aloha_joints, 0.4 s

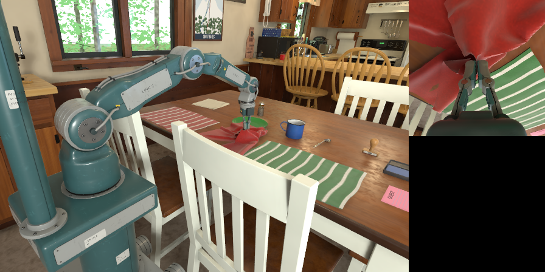R joints 97 62 51 0 61 -60, -68 -697 835, -2 -9 -100, -60 -80 8, 2. Base. Camera -585 248 1232, 58 -71 -39, -77 -64 3
[1.695, 1.086, 0.898, -0.006, 1.061, -1.051, 0.02, 0.000, 0.000, 0.000]

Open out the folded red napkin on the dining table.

[1.790, 1.124, 0.811, -0.008, 1.095, -1.566, 0.00, 0.000, 0.000, 0.000]
